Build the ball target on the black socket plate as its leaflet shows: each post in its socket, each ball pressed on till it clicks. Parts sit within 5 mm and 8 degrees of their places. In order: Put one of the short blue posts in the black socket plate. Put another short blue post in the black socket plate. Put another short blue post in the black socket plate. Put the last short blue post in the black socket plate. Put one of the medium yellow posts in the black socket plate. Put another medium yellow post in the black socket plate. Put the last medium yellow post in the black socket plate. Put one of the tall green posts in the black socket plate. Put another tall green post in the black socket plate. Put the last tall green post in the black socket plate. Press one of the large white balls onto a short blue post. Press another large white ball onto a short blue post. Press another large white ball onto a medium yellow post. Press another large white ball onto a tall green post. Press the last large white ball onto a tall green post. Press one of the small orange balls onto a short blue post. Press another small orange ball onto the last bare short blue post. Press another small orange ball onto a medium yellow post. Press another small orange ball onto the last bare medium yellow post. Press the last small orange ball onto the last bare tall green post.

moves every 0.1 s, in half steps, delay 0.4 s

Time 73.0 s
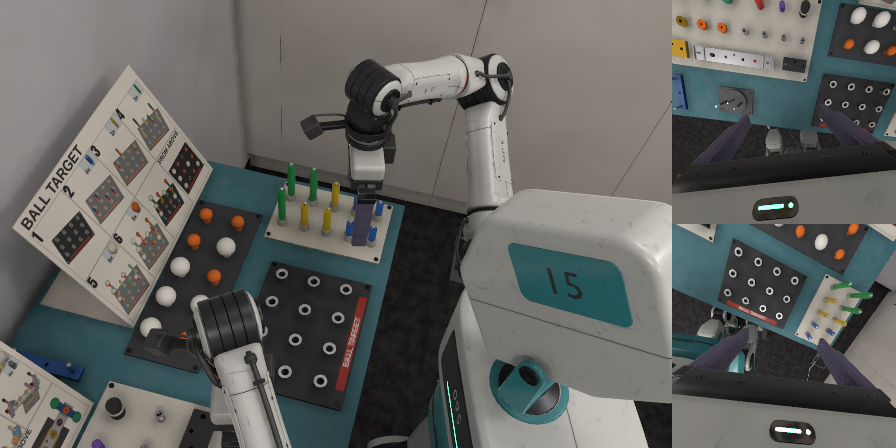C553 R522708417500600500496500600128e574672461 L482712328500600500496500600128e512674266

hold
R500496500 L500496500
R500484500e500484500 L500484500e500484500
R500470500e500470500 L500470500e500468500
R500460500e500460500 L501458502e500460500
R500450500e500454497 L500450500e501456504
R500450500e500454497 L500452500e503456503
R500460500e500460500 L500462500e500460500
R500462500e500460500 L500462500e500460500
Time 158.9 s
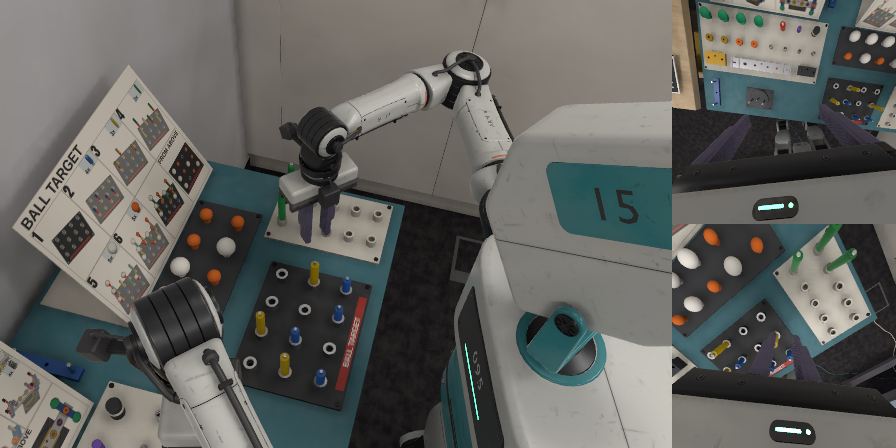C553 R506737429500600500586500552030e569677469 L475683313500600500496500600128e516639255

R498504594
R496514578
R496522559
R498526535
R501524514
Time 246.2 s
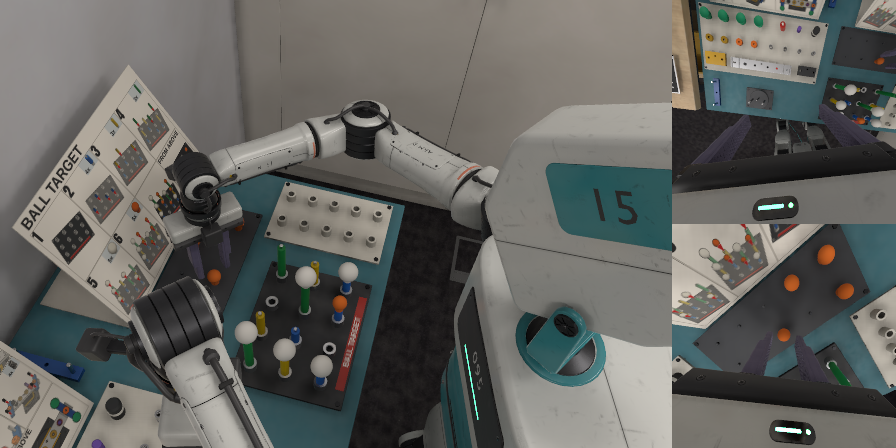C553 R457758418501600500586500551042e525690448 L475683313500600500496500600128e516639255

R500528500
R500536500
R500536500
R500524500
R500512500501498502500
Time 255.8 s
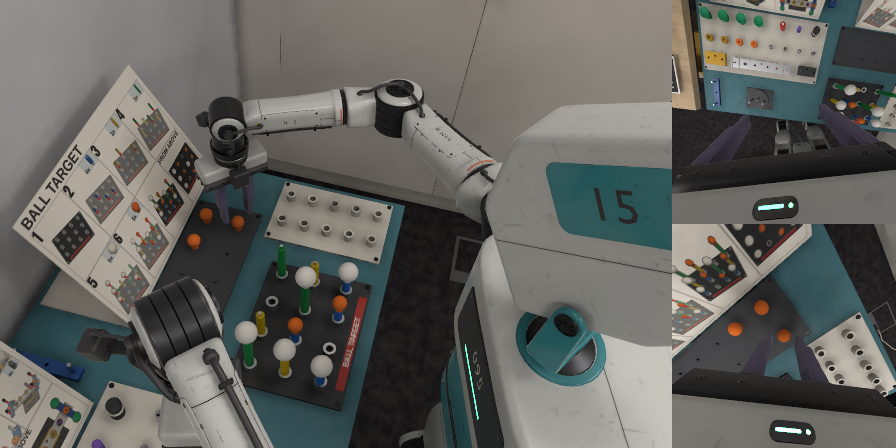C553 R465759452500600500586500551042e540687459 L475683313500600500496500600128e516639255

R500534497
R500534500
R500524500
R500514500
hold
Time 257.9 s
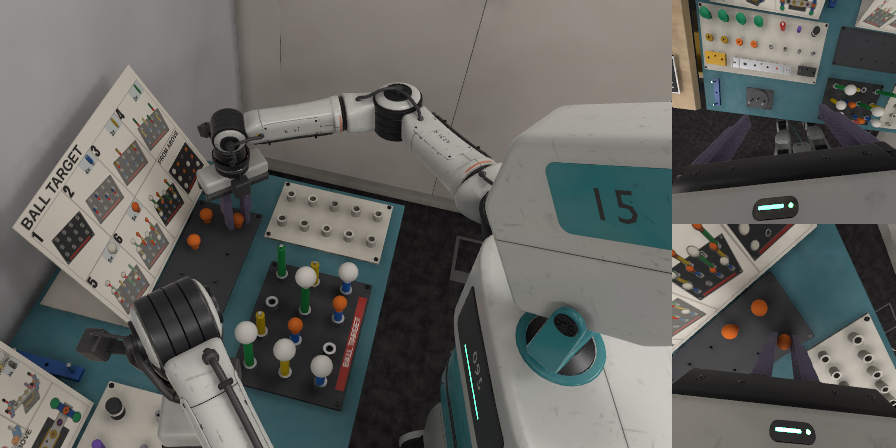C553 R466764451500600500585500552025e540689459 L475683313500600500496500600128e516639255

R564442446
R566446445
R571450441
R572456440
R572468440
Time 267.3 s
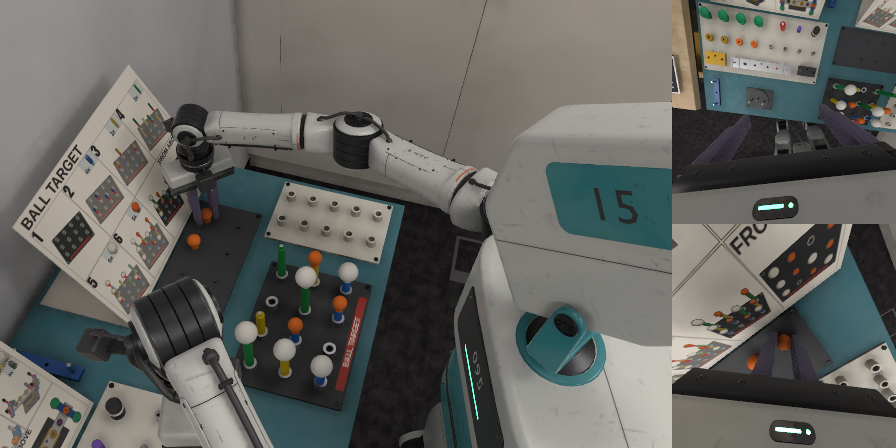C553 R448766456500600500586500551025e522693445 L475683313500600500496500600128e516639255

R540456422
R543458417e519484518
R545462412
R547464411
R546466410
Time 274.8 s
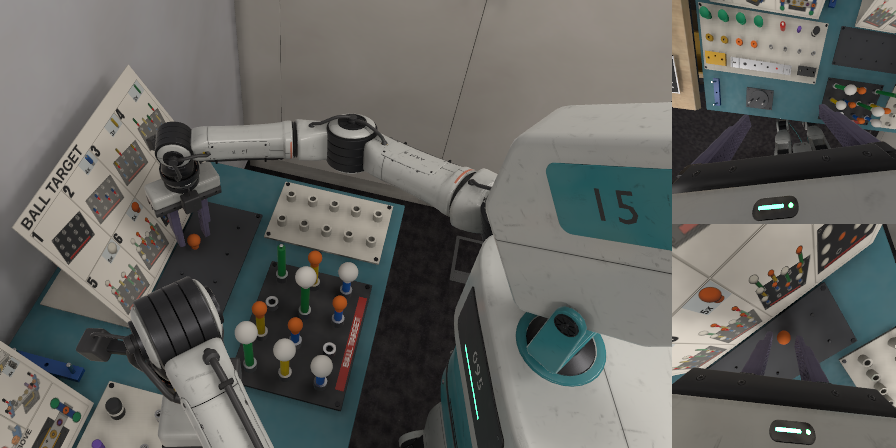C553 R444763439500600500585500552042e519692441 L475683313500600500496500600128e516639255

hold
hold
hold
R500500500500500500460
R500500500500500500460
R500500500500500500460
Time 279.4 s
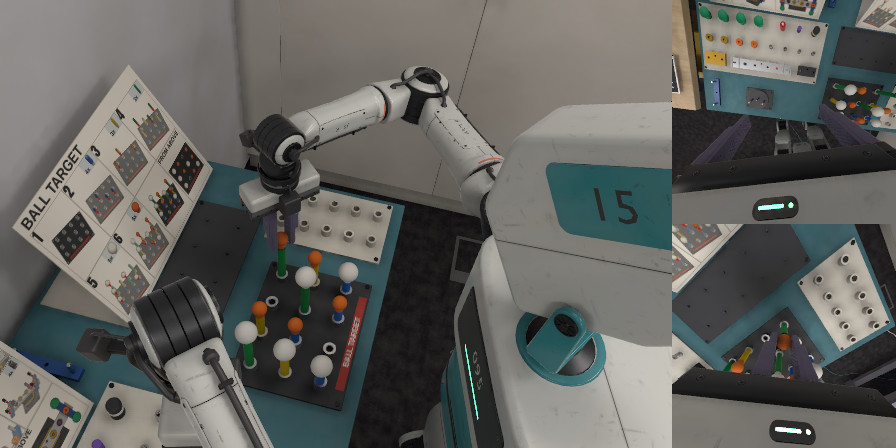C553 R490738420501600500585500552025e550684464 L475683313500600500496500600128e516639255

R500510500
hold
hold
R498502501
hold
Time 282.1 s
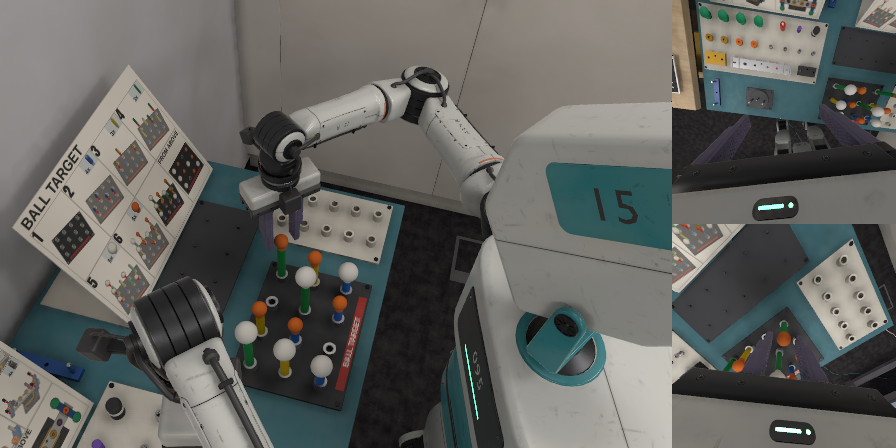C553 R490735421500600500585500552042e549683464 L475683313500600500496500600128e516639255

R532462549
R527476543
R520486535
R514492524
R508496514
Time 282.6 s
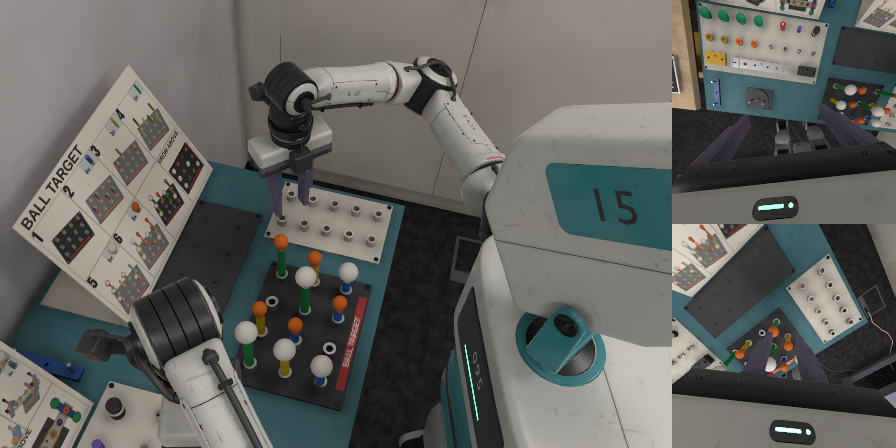C553 R495717428500600500586500551042e553679465 L475683313500600500496500600128e516639255

hold
hold
R500500500
hold
hold
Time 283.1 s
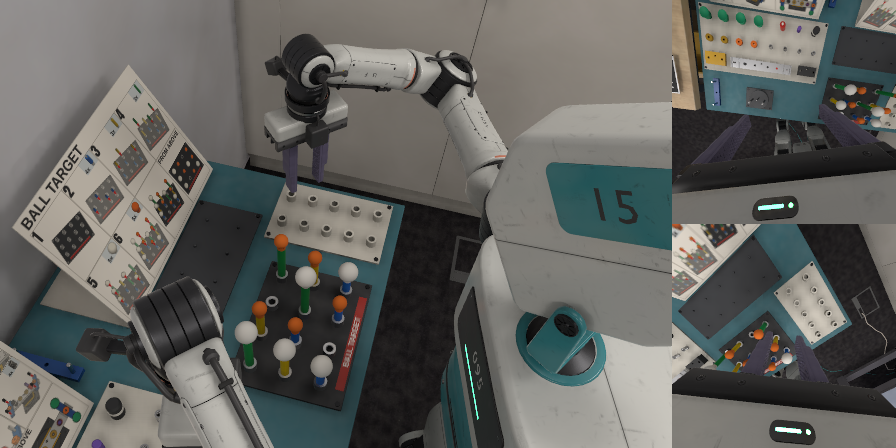C553 R500713436500600500586500551042e560677467 L475683313500600500496500600128e516639255

hold
hold
hold
hold
hold
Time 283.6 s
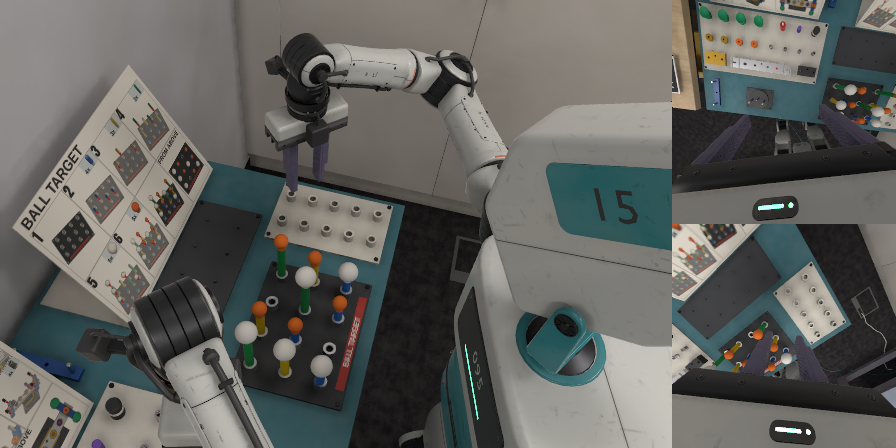C553 R500713436500600500586500551042e560677467 L475683313500600500496500600128e516639255

hold
hold
hold
hold
hold
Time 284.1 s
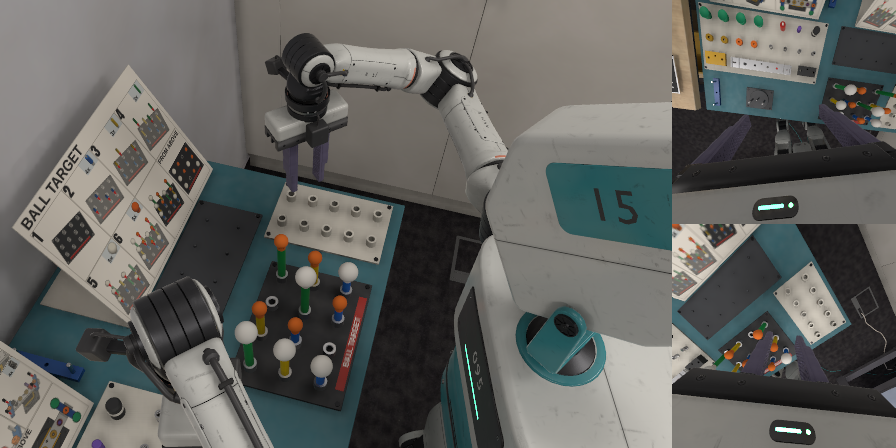C553 R500713436500600500586500551042e560677467 L475683313500600500496500600128e516639255

done
